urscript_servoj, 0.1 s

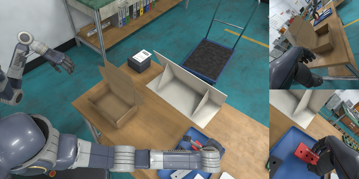R joints 37 47 16 47 18 -68 -52, 567 -541 892, 3 1 -100, 100 -3 2, 39, tips 15 20 124, 21 73 125, 4 74 126, -12 71 121, -28 70 109. L joints 83 24 -52 115 73 -108 -60, 359 253 1016, 14 -12 -98, -43 89 -17, 60, tips 15 -9 125, 21 -84 125, 4 -84 126, -12 -85 122, -27 -87 109. Torso joints 660. Base. Camera 150 -492 1708, 44 43 -79, 69 -72 0
servoj([0.6408, 0.8219, 0.2730, 0.8205, 0.3190, -1.1784, -0.9041]) # right
rq_move(153) # right
set_thumb([0.015, 0.020, 0.124]) # right
set_index([0.021, 0.073, 0.125]) # right
set_middle([0.004, 0.074, 0.126]) # right
set_ring([-0.012, 0.071, 0.121]) # right
set_little([-0.028, 0.070, 0.109]) # right
servoj([1.4544, 0.4216, -0.9017, 2.0119, 1.2743, -1.8815, -1.0390]) # left
rq_move(97) # left
set_thumb([0.015, -0.009, 0.125]) # left
set_index([0.021, -0.084, 0.125]) # left
set_middle([0.004, -0.084, 0.126]) # left
set_ring([-0.012, -0.085, 0.122]) # left
set_little([-0.027, -0.087, 0.109]) # left
set_torso([0.660])
set_base([0.000, 0.000, 0.0000])

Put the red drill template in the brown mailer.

servoj([0.6188, 0.7713, 0.2707, 0.9528, 0.3146, -1.2489, -0.8638]) # right
rq_move(194) # right
set_thumb([0.016, 0.045, 0.117]) # right
set_index([0.020, 0.058, 0.122]) # right
set_middle([0.004, 0.066, 0.124]) # right
set_ring([-0.012, 0.070, 0.121]) # right
servoj([1.4555, 0.4206, -0.9017, 2.0121, 1.2741, -1.8821, -1.0402]) # left
rq_move(96) # left
set_base([0.000, 0.000, -0.0001])
